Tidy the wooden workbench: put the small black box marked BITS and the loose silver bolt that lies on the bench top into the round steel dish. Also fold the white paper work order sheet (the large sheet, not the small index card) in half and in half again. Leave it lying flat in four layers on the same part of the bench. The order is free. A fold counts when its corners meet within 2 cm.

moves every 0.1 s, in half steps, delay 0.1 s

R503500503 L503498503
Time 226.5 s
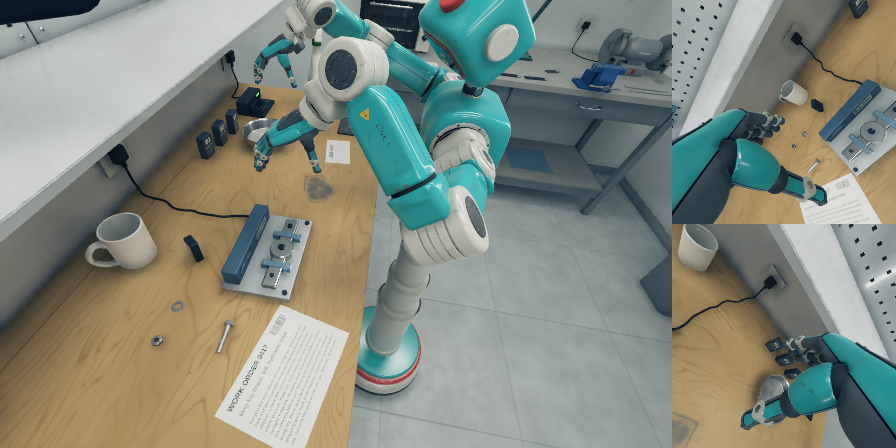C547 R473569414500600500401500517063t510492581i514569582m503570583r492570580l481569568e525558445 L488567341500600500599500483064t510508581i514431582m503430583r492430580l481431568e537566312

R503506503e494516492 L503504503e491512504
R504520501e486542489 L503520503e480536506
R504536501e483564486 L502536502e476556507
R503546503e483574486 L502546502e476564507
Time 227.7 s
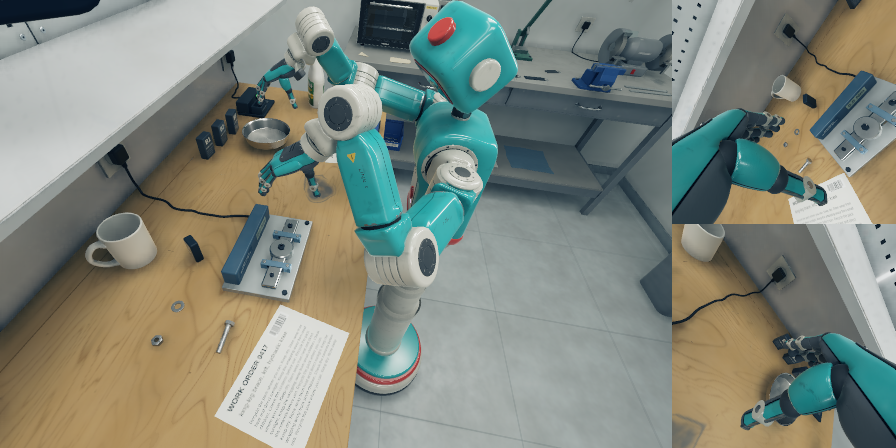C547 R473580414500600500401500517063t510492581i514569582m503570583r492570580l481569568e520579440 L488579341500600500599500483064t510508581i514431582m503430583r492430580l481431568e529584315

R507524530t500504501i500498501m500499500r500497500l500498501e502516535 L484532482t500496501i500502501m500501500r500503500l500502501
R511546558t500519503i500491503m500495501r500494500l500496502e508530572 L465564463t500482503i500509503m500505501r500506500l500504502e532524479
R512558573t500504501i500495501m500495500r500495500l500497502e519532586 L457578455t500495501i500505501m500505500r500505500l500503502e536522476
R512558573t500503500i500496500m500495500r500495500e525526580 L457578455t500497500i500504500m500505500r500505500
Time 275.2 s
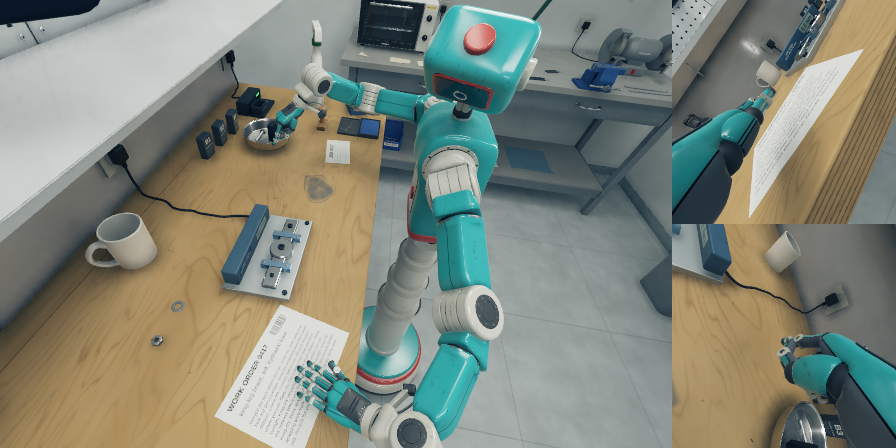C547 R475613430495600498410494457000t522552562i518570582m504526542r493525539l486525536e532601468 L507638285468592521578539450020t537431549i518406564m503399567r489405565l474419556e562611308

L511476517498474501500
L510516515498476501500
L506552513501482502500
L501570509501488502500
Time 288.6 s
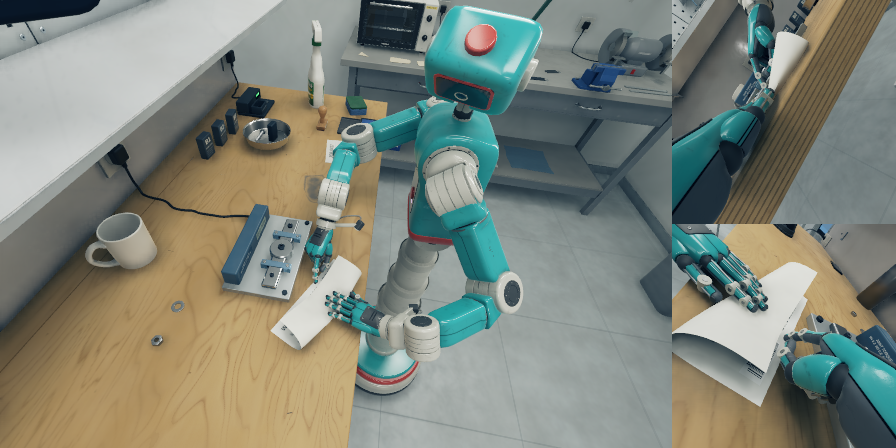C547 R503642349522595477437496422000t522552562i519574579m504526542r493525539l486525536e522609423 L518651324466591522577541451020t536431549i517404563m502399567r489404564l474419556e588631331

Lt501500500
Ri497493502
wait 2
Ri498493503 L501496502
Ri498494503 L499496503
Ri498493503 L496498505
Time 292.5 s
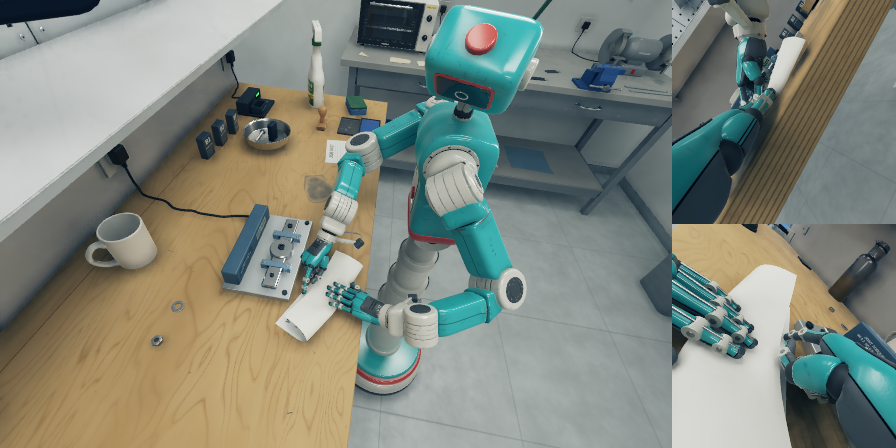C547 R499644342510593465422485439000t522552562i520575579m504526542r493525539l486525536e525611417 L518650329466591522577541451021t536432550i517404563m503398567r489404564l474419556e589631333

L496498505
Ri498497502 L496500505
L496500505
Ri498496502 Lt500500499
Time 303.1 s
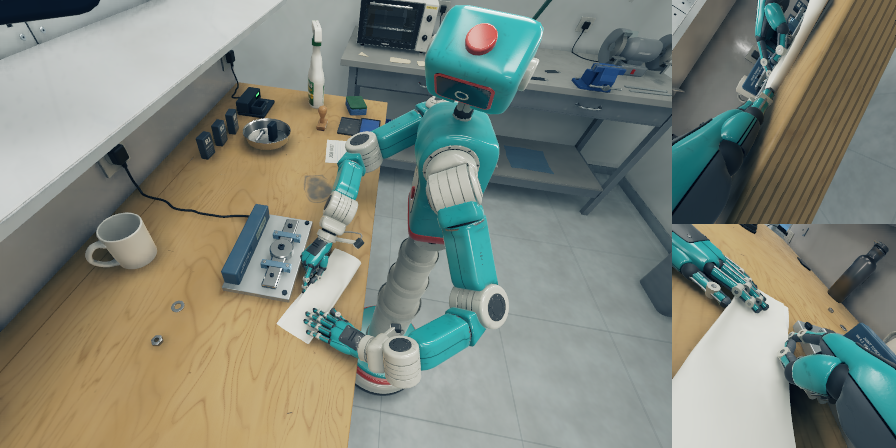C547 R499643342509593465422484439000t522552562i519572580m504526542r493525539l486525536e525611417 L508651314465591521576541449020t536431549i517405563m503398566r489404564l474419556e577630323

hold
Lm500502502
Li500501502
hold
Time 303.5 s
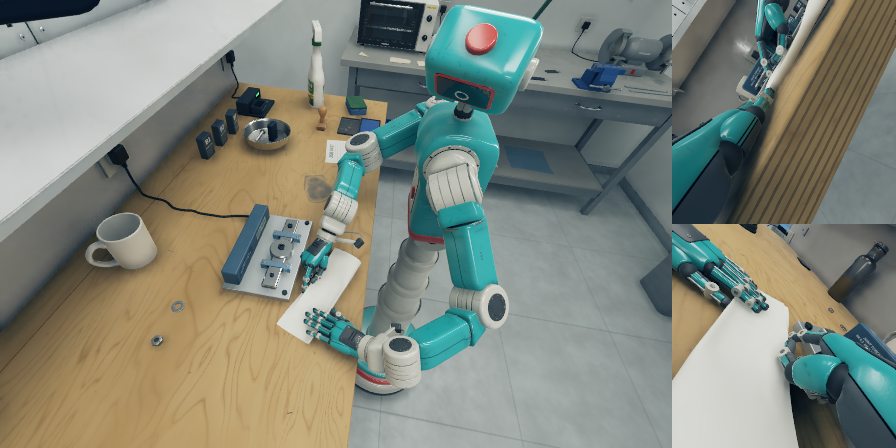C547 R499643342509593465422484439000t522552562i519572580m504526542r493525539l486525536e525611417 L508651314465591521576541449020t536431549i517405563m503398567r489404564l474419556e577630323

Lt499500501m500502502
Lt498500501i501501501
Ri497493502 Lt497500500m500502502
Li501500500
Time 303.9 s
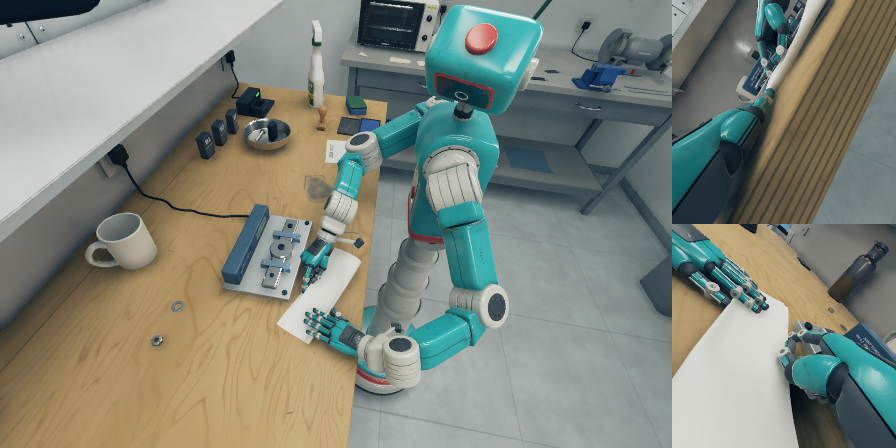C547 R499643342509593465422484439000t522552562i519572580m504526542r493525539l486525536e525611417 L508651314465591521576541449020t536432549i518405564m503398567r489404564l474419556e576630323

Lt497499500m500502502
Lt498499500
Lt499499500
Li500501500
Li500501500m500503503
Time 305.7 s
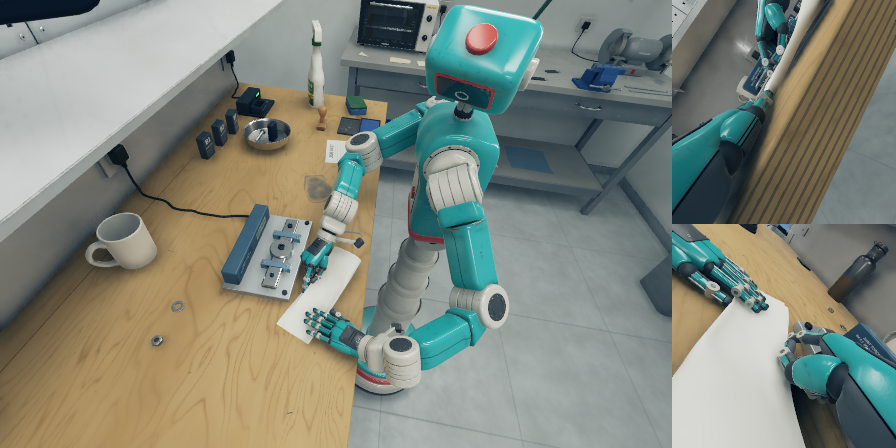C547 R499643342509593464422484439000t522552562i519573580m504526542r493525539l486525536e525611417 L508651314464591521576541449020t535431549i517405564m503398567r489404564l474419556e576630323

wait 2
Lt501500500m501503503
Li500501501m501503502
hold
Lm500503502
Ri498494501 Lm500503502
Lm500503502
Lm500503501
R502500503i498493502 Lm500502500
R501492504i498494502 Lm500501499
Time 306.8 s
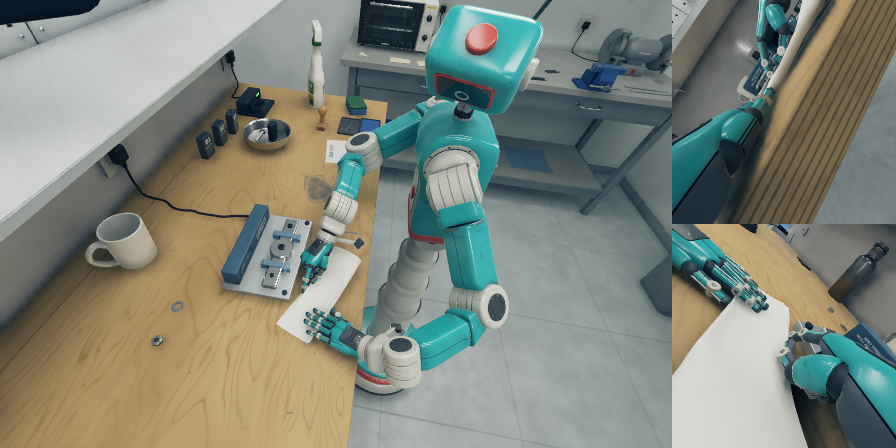C547 R499644342509593465422485439000t522552562i519573579m504526542r493525539l486525536e525611417 L508651314464591521576541449020t537431549i518405564m503399567r489404564l474419556e576630323

R499482506i498494502 L504500502m500501499
R502472506i498495502 Li500501501
R509470506502498499500i500502500 Lm500499500
R525476515505490497500i502505499 Lm500498499
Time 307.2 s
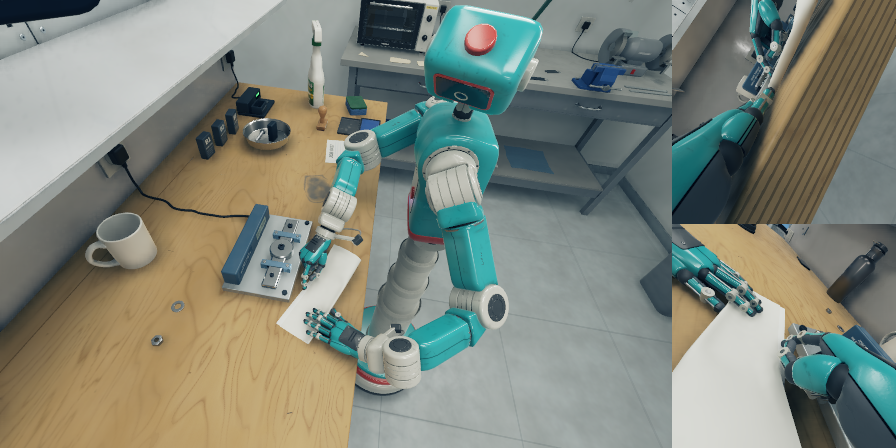C547 R498640342510593465422485439000t522552562i517567582m504526542r493525539l486525536e524609418 L508651314465591521576541449020t537431549i518405563m503399565r489404564l474419556e577630323

R535488520508484494500e490484517 Li500502502m500500502
R532508519508486494500i501503499
R522522511505492494500
R513528505502496496500
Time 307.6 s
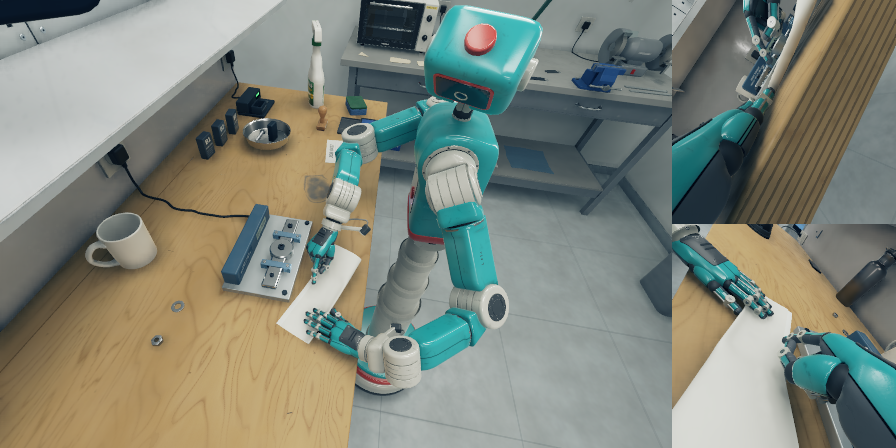C547 R504639345516594471428491431000t522552562i519572581m504526542r493525539l486525536e523608421 L508651314465591521576541449020t537431549i517405563m503398566r489404564l474419556e577630323

R507524503 L501494502
R504514502 L502480503
L504470499500496500500
L508472490500486500500i500499500
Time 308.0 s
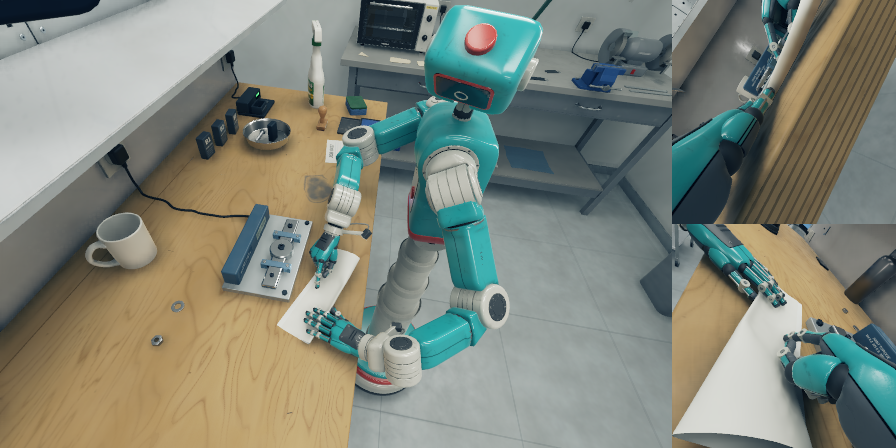C547 R505643346517594471429492431000t522552562i520574579m504526542r493525539l486525536e523610421 L508649314465591520576541449019t537431549i518406565m503399567r489404564l474419556e577629323

L510480483502476499500i500499499e521492503
Ri498497501 L514490481503468501500
Ri498496501 L514500481503468501500
L510516486502476499500i500501500
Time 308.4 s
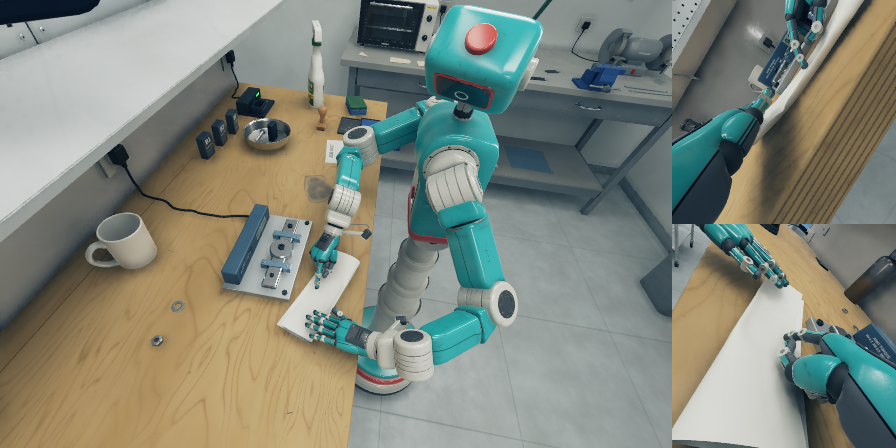C547 R504643346517594471429492431000t522552562i520575579m504526542r493525539l486525536e523610421 L510646310462591515584541465019t537431549i517407566m503399567r489404564l474419556e582629325

Ri497495502 L507528493500486500500
L506528498500494500500i500498497
Ri497494503 L503522501
L501514502i500500499
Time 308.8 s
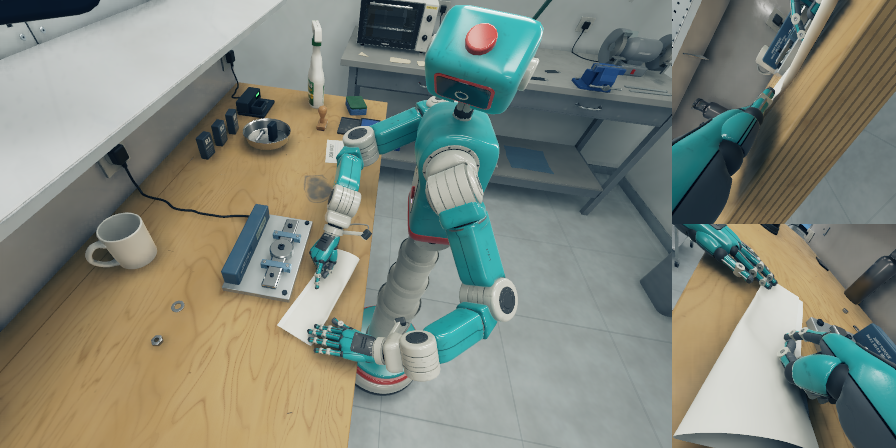C547 R505643346517594471429492431000t522552562i520575579m504526542r493525539l486525536e523610421 L511650308460591512587541473019t537431549i517406565m503399567r489404564l474419556e582630327

Ri497493503 L501500502i500500499
Ri496492503 L501482502i500500499
L505470507499502498500i500500499
R504502502503500501500i496491503 L516470520500512500500i500500499
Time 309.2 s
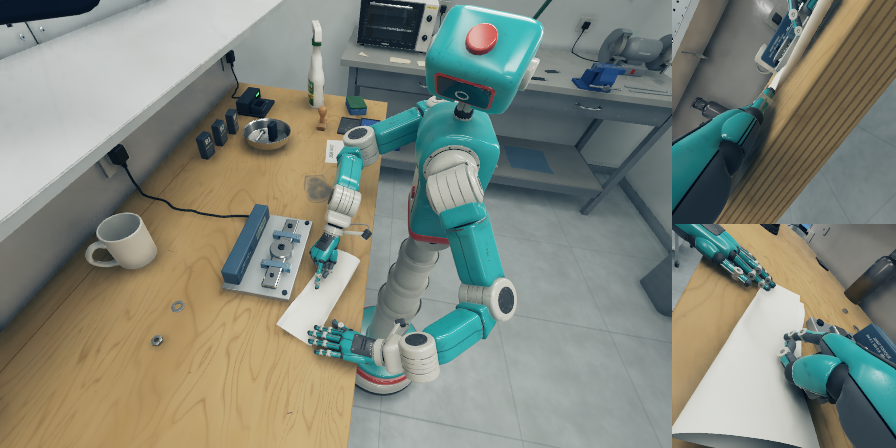C547 R504643346517594471429492430000t522552562i520575579m504526542r493525539l486525536e523610421 L511649308461591512587541473019t537431549i517406565m503399567r489404564l474419556e583630326

L524484532500520500500i500501500
Ri496491503 L519506528500518500500
L512524518500510500500i500498497
Ri496490503 L506526508
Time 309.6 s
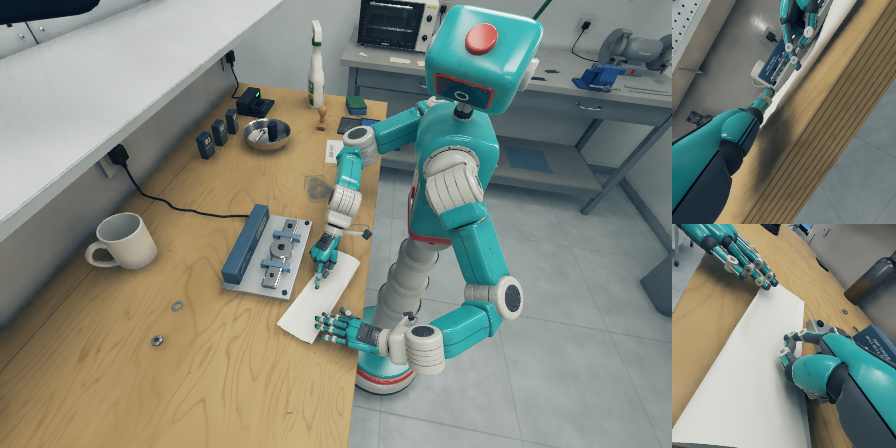C547 R505643345517594472429492430000t522552562i519574579m504526542r493525539l486525536e523610421 L514648313462591516584541463018t537431549i517408568m503399567r489404564l474419556e585630328

L504520502
R502504503i496489503 L501512502i501500500
L501500502i502500500
L501482502i502500499
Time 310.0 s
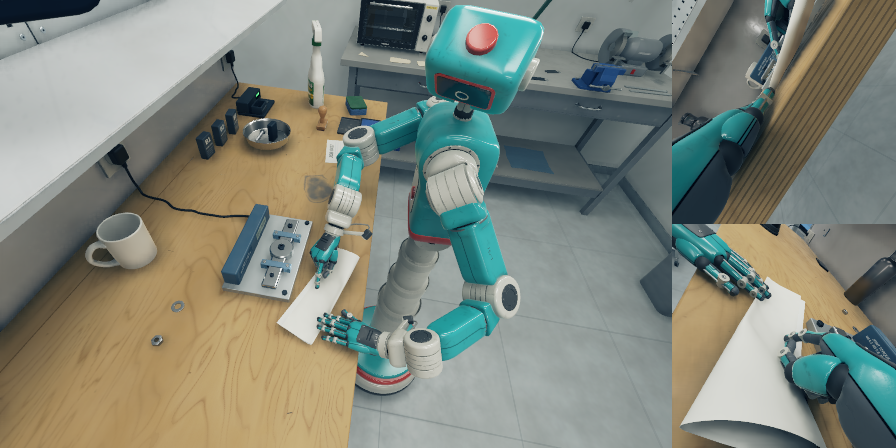C547 R505643345516594472429491430000t522552562i519574579m504526542r493525539l486525536e523610421 L515651314462591517583542463020t537431549i516405563m503398566r489403563l474419556e585630329

Ri497489503 L505470507499504498500i502500499r499501501
L516470523499514498500i500500499
Ri496489503 L521484534500520500500i499500500
L517506529500516500500i499500500
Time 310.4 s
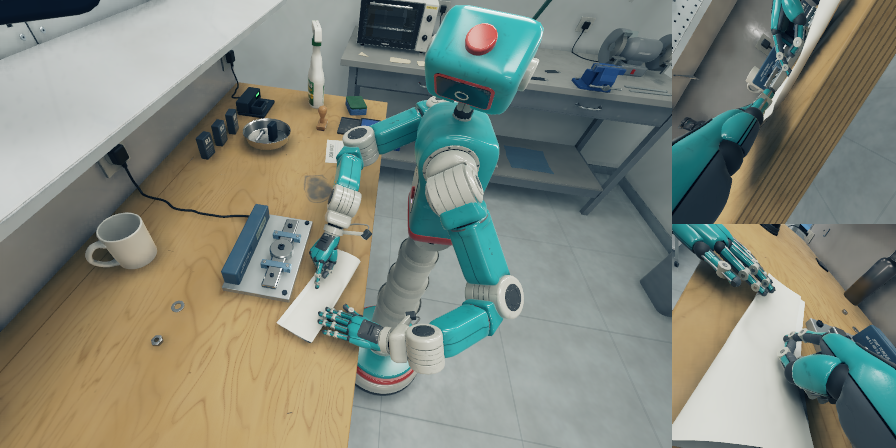C547 R504643345516594471429491430000t522552562i519573580m504526542r493525539l486525536e523610421 L516647317464591519581541458019t537431549i518407566m503399567r488404564l474419556e587629328

L511524517500510500500i500501500
Ri496488504 L506526508
L502520503
L502512503i501500500
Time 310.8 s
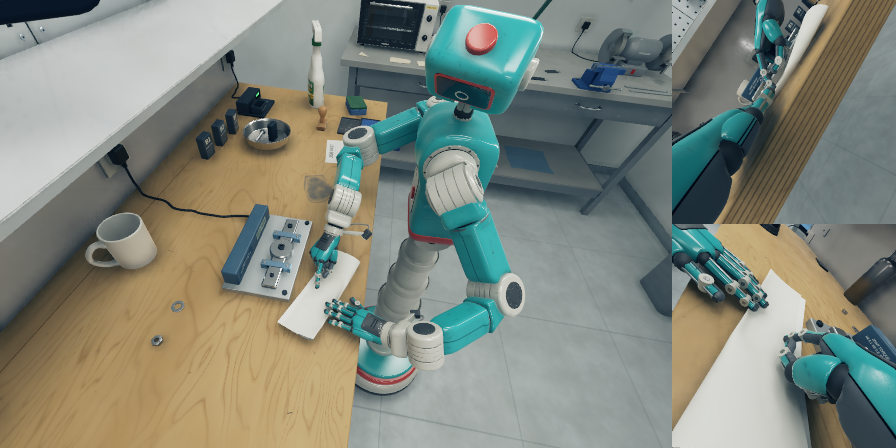C547 R505643345516594471429491430000t522552562i519573580m504526542r493525539l486525536e523609421 L518651320465591521578541453019t537431549i516406565m503399567r488404564l474419556e587630330

Li502500500
Ri497489503 L501504502i502500499r501501501
Li503500499
Li503501499m500502502
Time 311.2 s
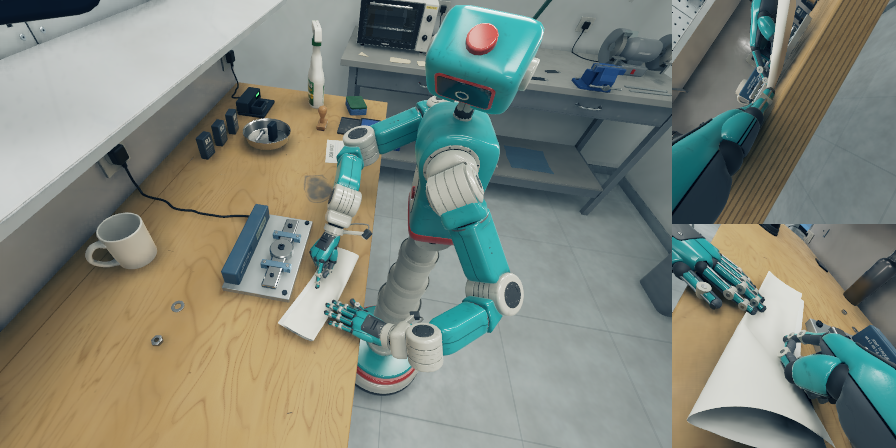C547 R504642346516594471429491430000t522552562i519573580m504526542r493525539l486525536e523609421 L518652320465591522578542453021t537431549i516404563m503398566r488403563l474419556e587630330

L501490502i503501499
L502474503i503501499m499502503r501502502
L509460513499498498500i502500498m499501501r500501501
L519456528500494500500i499500500m500499500
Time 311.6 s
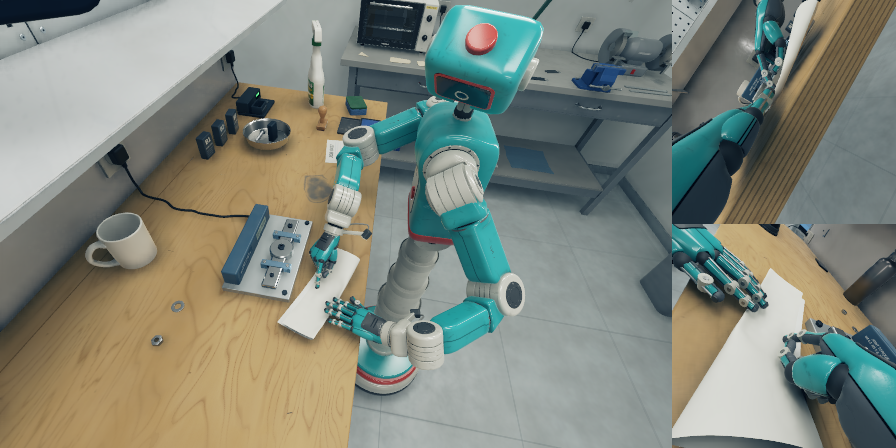C547 R504643345516594471429491430000t522552562i519573580m504526542r493525539l486525536e523610421 L518648320465591521578541453019t537431549i519406565m503399568r489405565l474419556e587629329

L531472549500492500500r500499499
L539494565500490500500i499500500
L532518551500492500500i499500500
L516534523m500499499
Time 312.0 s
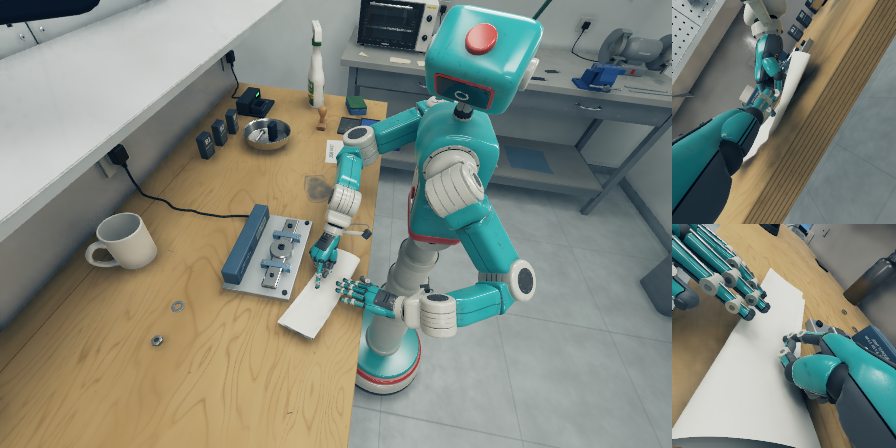C547 R504642346516594471429491430000t522552562i519573580m504526542r493525539l486525536e523610421 L525645331464591519581541458019t537431549i518407566m503398567r489404564l474419556e596628339

Ri496489502 L505538507
L501530502
L501518502i500500499
L503510501i501500500r500502503
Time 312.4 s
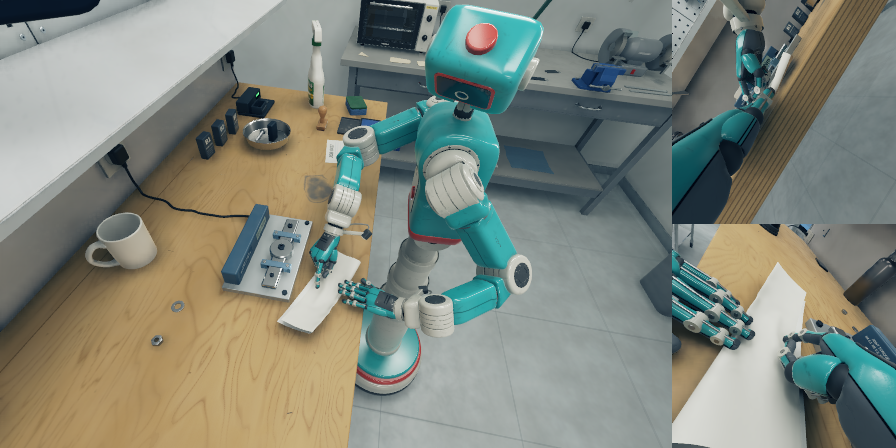C547 R504643345516594471429491430000t522552562i519572580m504526542r493525539l486525536e523609421 L525651332463591519581541458021t537431549i517405564m503396565r489402561l474419556e596630342

Ri496488503 L503492501r499503504
L503474501i501501500m500502502r499504505
L510464510m500501501r499504504
L518464526r500501501
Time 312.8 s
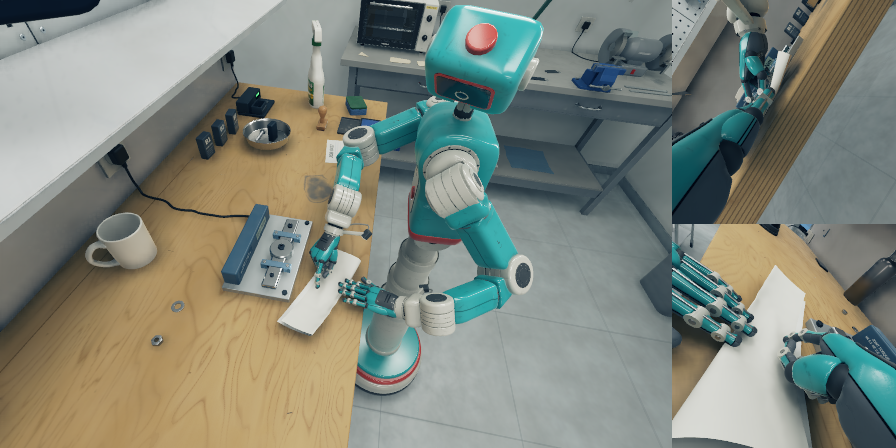C547 R504643345516594471429491430000t522552562i519572580m504526542r493525539l486525536e523609421 L525647332464591519581541458019t537431549i518406565m503398567r488405565l474419556e597629341

L524480539i500501500m500501500r500499499
L528502544m500501501
L521520534e521488531
L510528515i500498497e513488508
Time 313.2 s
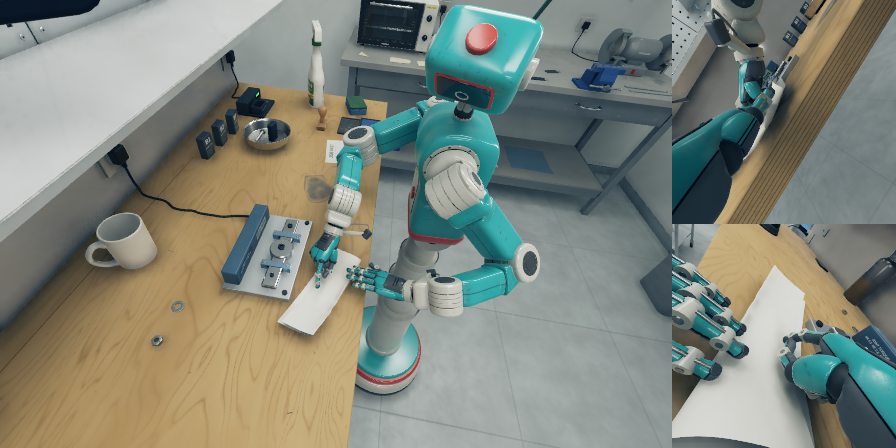C547 R504643346516594471429491430000t522552562i519572580m504526542r493525539l486525536e523609421 L530647340464591519581541458018t537431549i517408568m503399567r488404564l474419556e602626348

L504528502e505494497
Ri496488503 L503524501e500502500
L503516501i500498497e499504503
Li500500499e498502501
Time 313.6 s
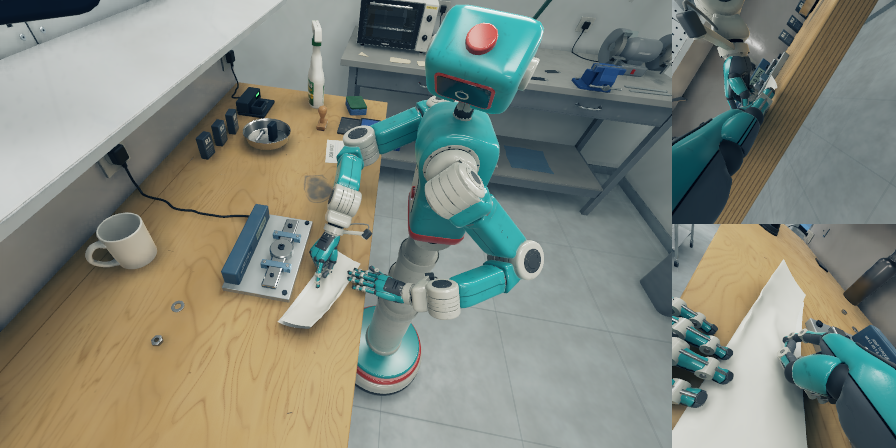C547 R505642346516594471429491430000t522552562i519572580m504526542r493525539l486525536e523609421 L530651340463591519581541458020t537431549i517405563m503398566r488403563l474419556e602626348

Li501500499
Ri497489503 L501502502i501500499r501502502
Lm500502503
Li501500499
Li501501499m500503503r501502503
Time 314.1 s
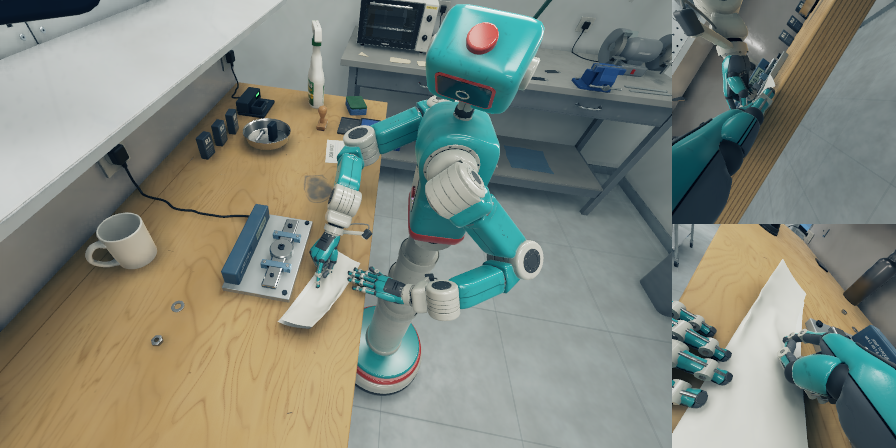C547 R505642346516594471429491430000t522552562i519572580m504526542r493525539l486525536e523609421 L530652340463591519581542458021t537431549i518404563m503397566r488403563l474419556e602626348

Ri497490503 Li501501499m500502503r501503503
Li501500498
Li501500497m500504504r501503503
Li501499497m500503503r500503504
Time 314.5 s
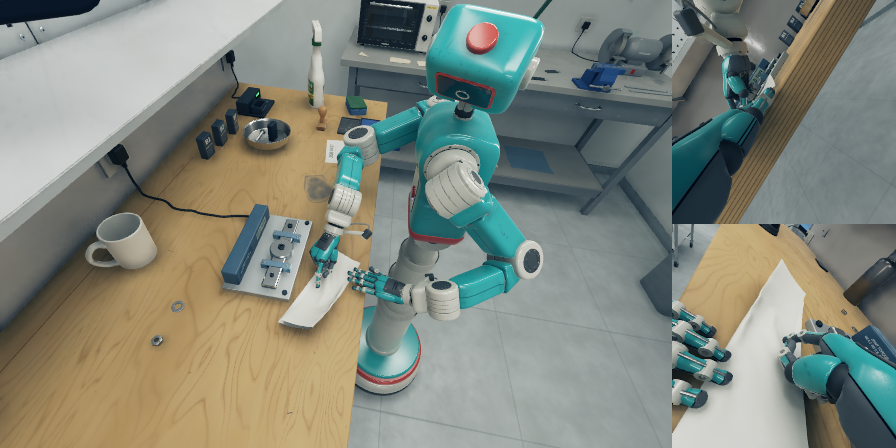C547 R504642346516594471429491430000t522552562i519572580m504526542r493525539l486525536e523609421 L530652340463591519581542458021t537431549i518404563m503397566r489404563l474419556e602626348

Li500500498
Ri497491503 Li499501502m500505505r500504504
Li499502504r500504504
Li499503504r500504505
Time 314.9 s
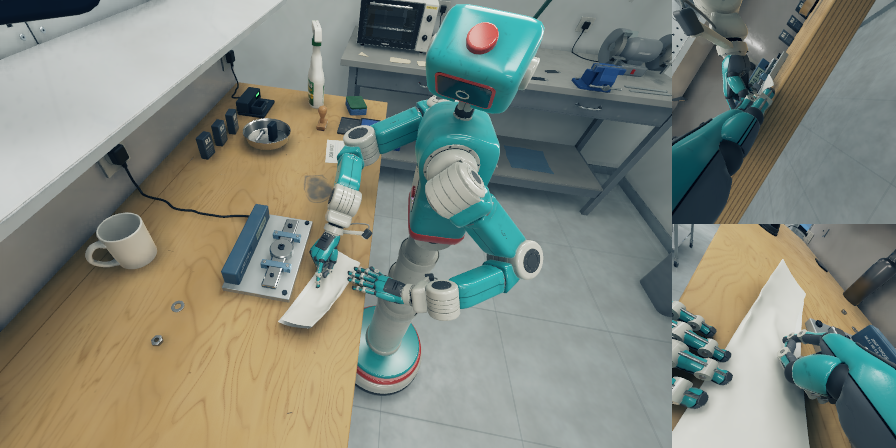C547 R505642346516594471429491430000t522552562i519572581m504526542r493525539l486525536e523609421 L530652340463591519581542458021t537431549i518404561m503398566r488403563l474419556e602626348

Ri497490503 Li500501502m500505506
Lm500505506r501504505
Lr501503503
R504490502 L500490500499500498500m500506506
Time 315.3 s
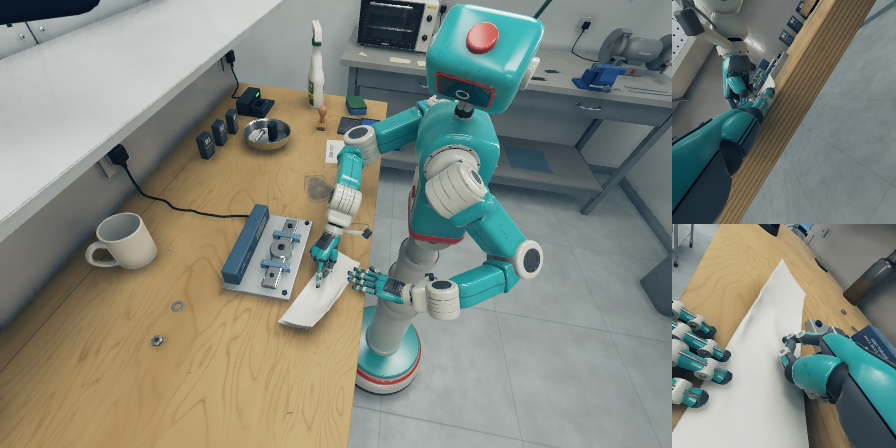C547 R505642346516594471429491430000t522552562i519572581m504526542r493525539l486525536e523609421 L530652340463591519581542458020t537431549i518405563m503398566r488404564l474419556e602626348

R503470505i497491502 L500474500
R509456520 L494462492499504498500m500504504r500502502
R518450541i501503499 L483458482499512498500m500499499r500499499
R523452555i502507498e486476553 L467470469499524498500m500496496r499498498
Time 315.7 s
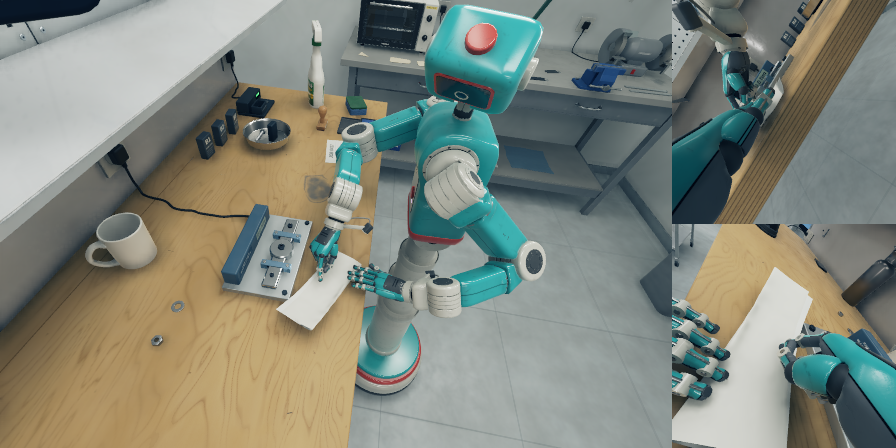C547 R505636348517595472429492430000t522552562i516563583m504526542r493525539l486525536e521606425 L529646339464591520580541457017t537431549i518405564m503403572r489407567l474419556e601625342

R523456559e486464558 L451486453498532501500m500496496
R516466559502492499500i502506498e491464557 L440494444498536501500m500497497
R508476558503484498500e497474556 L439494442499536498500
R514486531503480498500i501503499e499484527 L440494444499536498500
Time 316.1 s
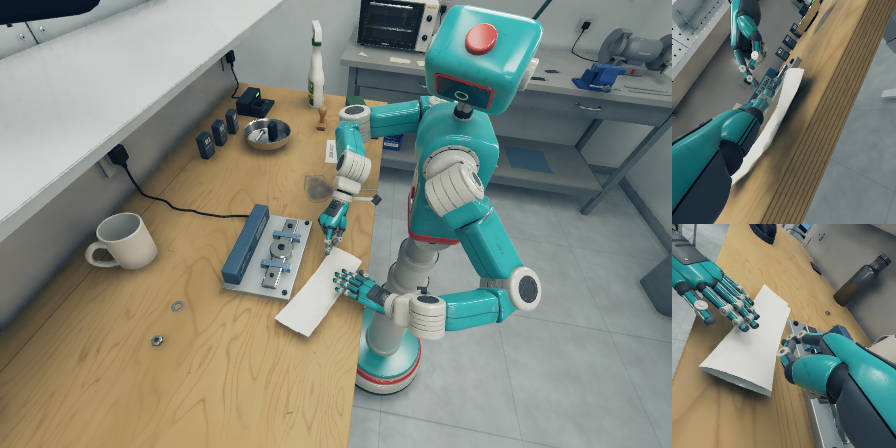C547 R509628360518595474431493428000t522552562i518571581m504526542r493525539l486525536e519600438 L518643329470592527568540439019t537431549i518405564m503399568r488405565l474419556e585625323

R530494499503480498500 L441496446498538501500
R540500470503480498500 L442500447498536501500
R541504457503484498500 L447504451499534498500
R530504470502490499500 L468518466499522498500
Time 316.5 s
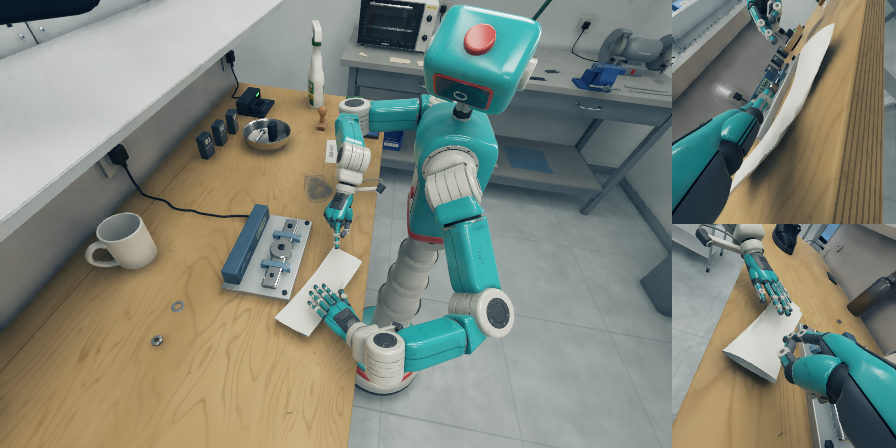C547 R514627359523595479442496419000t522552562i519573580m504526542r493525539l486525536e519599433 L505643317479592533549540423020t537431549i518405564m503399567r488405565l474419556e564619312

L487534485
L502538499498500501500
L505530504
L505516504
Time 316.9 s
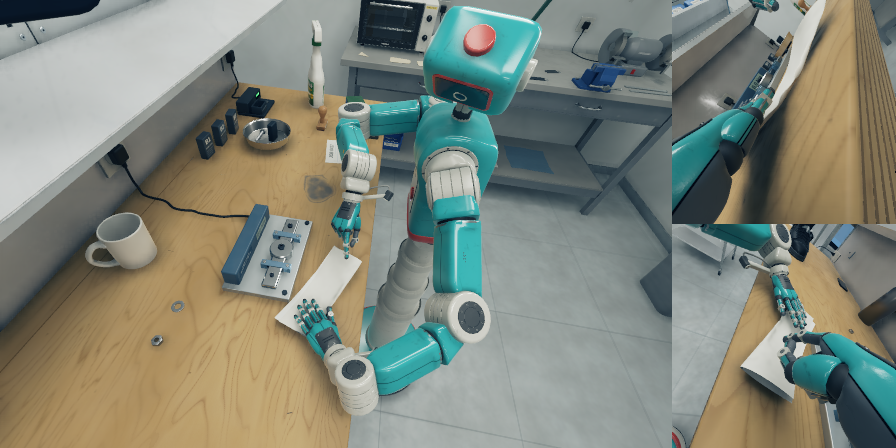C547 R517628356524595480444497417000t522552562i519573580m504526542r493525539l486525536e519599432 L502650314481592534544539419020t537431549i518405564m503399567r488405565l474419556e559620312

L504506502
L513502505500490500500
L527500511500480500500
L542500515499470498500i500501500r501501501
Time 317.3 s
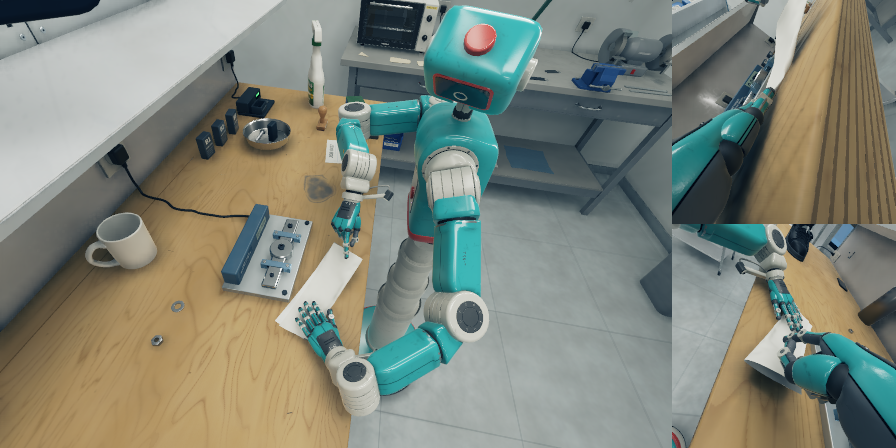C547 R517628356524595480444497417000t522552562i519573580m504526542r493525539l486525536e519599432 L503651314479592534548540422021t537431549i517404563m503398566r488404564l474419556e563621313

L547500516499466498500m500502502e577512520
L548500518500464500500i500501501e578508526
L547500519500462500500
L545500520500462500500i500501502m501503503
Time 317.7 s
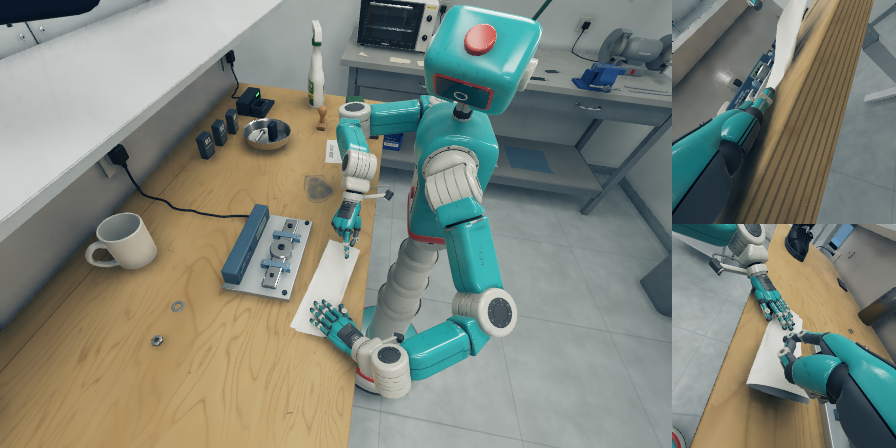C547 R517628356524595480444497417000t522552562i519573580m504526542r493525539l486525536e519599432 L512651317472592528565540435020t537431549i517405563m502398566r488404563l474419556e580624319

L545500520499462498500i500502502r501502502
R503498501 L545500520499462498500m501503504
L545500523500462500500
L542500522500462500500e553502563
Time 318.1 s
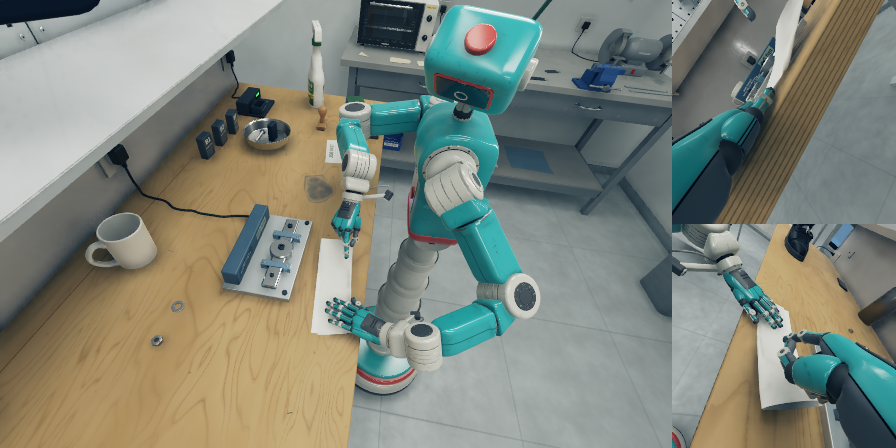C547 R517628356524595480444497417000t522552562i519573580m504526542r493525539l486525536e519599432 L520651321466592519580539455020t537431549i518405563m503398566r488404563l474419556e594624330

L540500523499462498500i500502503m501504504r501502503e545508573
L537500523499462498500m501504504e539506575
L535500522499464498500m501504505
L525500515499476498500r501503503
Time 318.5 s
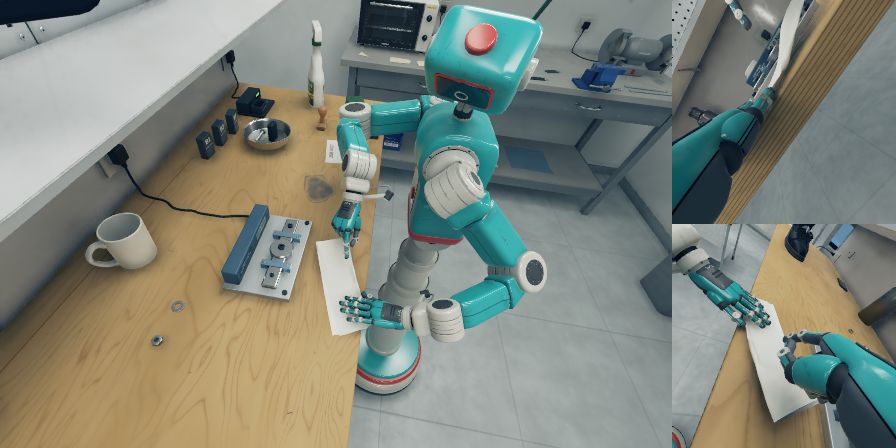C547 R517628356524595480444497417000t522552562i519573580m504526542r493525539l486525536e519599432 L528651325462592509589540478020t537431549i518405563m503398566r489404564l474419556e602625345

Li500503503m500504505
Lm500503503
hold
Lr500502502
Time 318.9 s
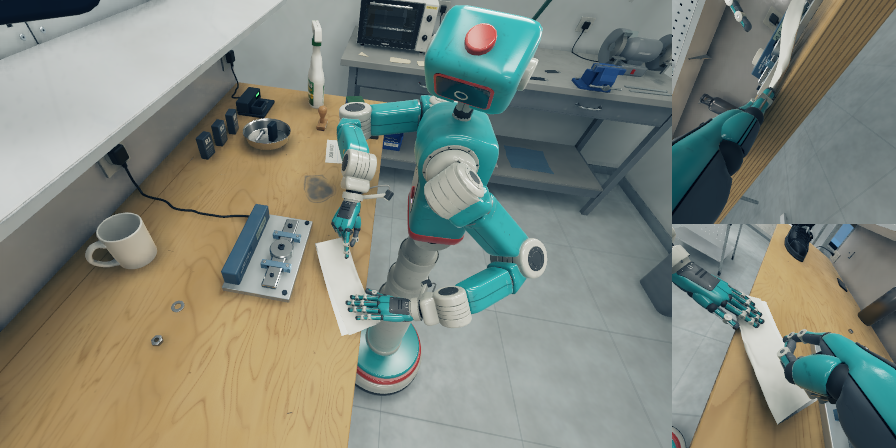C547 R517628356524595480444497417000t522552562i519573580m504526542r493525539l486525536e519599431 L529651327461592506591540485020t537431549i518405564m504398567r489404564l474419556e603624347

R508506497 L507502500m499504504
R518520483 L516502499500496500500m499505504r499502502
R526532470 L523500499e514482507
R527536465 L525500498501494497500e517476503
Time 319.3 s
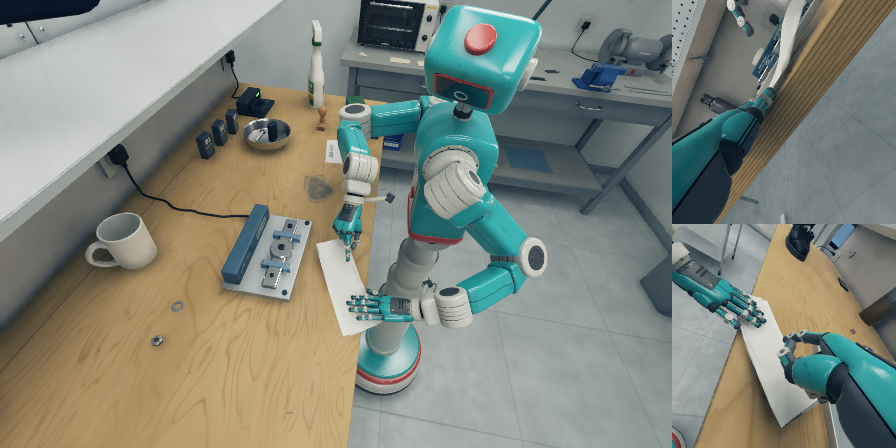C547 R519630353524595480444497417000t522552562i519573580m504526542r493525539l486525536e520601428 L531651326460592506590540486020t537431549i518405564m503399567r489405564l474419556e605623349

R525536469 L521502498m499504505e514480503
R518538480e513536479 L514502500m499505506r499502502
R510538490e514542488 Lm499505506
R506532498e512536497 Lm499505505
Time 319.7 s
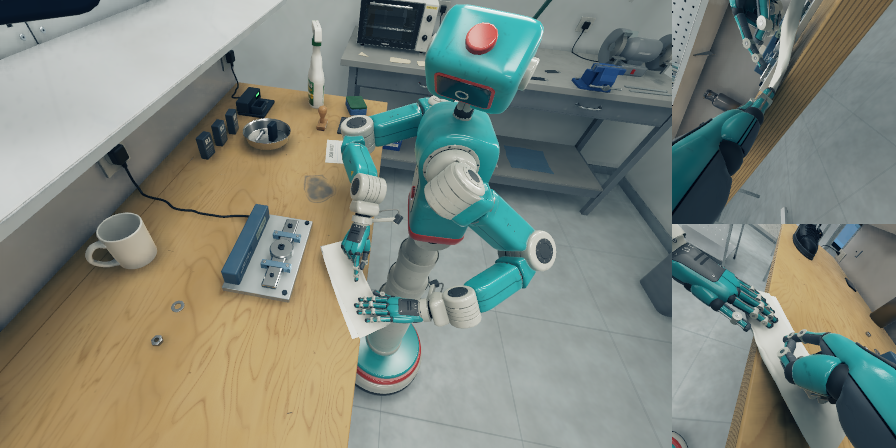C547 R523639347524595480444497417000t522552562i519573580m504526542r493525539l486525536e522608423 L534651326461592505591540488020t537431549i517405564m503398567r488404564l474419556e607620350

R503522501e509524499 L503494501m500505505
R502510503 L503478501e508482487
L505466497r500500501
L508462483500504500500i500499499m501499499r500498499e503488483
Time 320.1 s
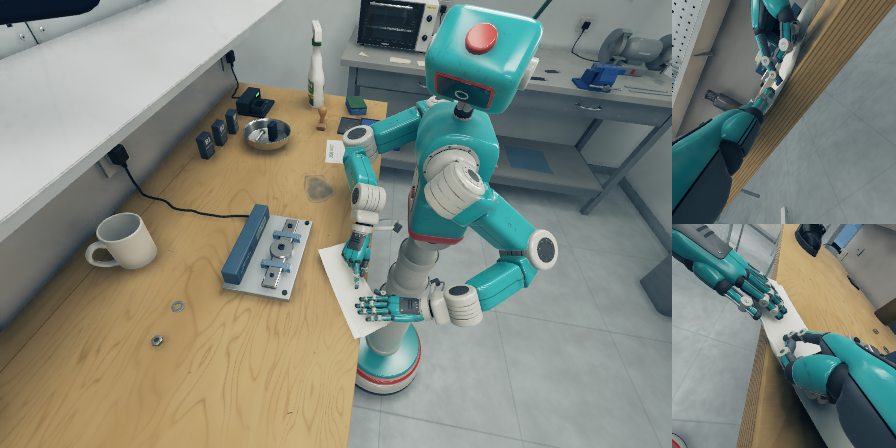C547 R523642347524595479444496417000t522552562i520574579m504526542r493525539l486525536e523611423 L534648326461592505591539488017t537431549i518407566m502403571r488406566l474419556e608618348

Ri498498501 L510468472500510500500i500498498m500497497e494504480
Ri498497501 L510482464500522500500m500496496r500499498e480516467
L510492462500532500500r500499498e470520455
Ri497496501 L511498459501538502500e468514449
